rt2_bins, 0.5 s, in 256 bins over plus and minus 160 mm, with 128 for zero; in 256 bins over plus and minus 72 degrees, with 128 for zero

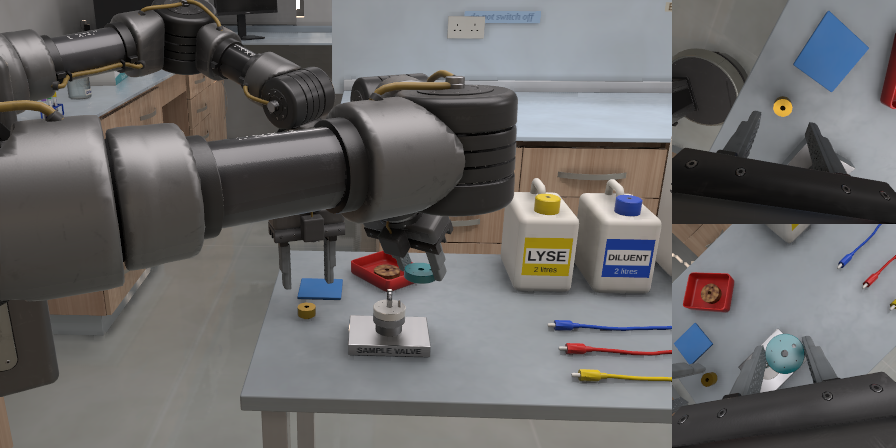R 642 5 131, 47 22 -85, 42 -91 0, 47. L 541 166 71, 0 -2 -100, 98 -21 1, 58. Camera 89 -722 537, 46 81 -35, 87 -49 0

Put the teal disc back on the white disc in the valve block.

0 108 148 111 128 127 133 170 127 130 112 129 128 131 121
